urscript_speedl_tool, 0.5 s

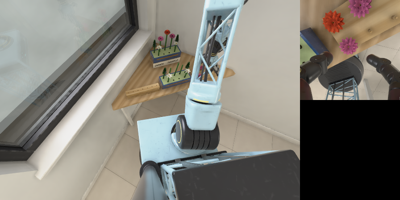R 424 772 626, 3 100 -1, 97 -3 -26, 66, tips 0 -46 176, 30 123 158, 0 43 178, -30 124 157. Camera 1667, 0 90 43, 100 0 0

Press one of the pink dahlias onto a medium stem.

speedl(in_tool([0.001, 0.001, 0.034, 0.00, 0.00, 0.02]), a=5)
rq_move(144)
set_thumb([0.000, 0.000, 0.000])
set_index([0.000, 0.000, 0.000])
set_middle([0.000, 0.000, 0.000])
set_ring([0.000, 0.000, 0.000])
